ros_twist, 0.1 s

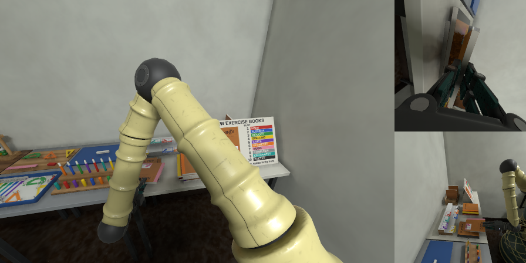R 687 -38 66, 86 -47 -21, 18 -11 98, 11. Base. Head -29 28. Camera 131 -43 607, 77 -43 -47, -48 -88 0

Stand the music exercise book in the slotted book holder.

twist: {linear: {x: 0.065, y: -0.133, z: 0.200}, angular: {x: 0.43, y: 0.13, z: -0.15}}
gripper: {position: 0.000}
cmd_vel: {linear: {x: 0.000, y: 0.000}, angular: {z: 0.00}}
head: {pan: 0.00, tilt: 0.00}
